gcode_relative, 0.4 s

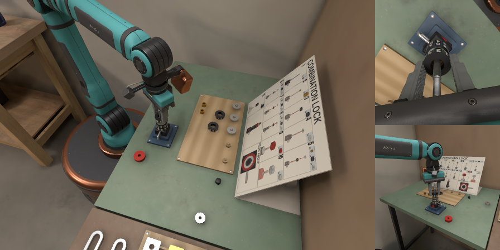R 346 -278 110, 0 0 -100, -56 83 0, 37. Camera 406 -769 655, 4 63 -78, 100 -6 0

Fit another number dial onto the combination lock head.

G91 G1 X0.0 Y-0.7 Z-4.1 A0.0 B0.0 C0.0 S30.6
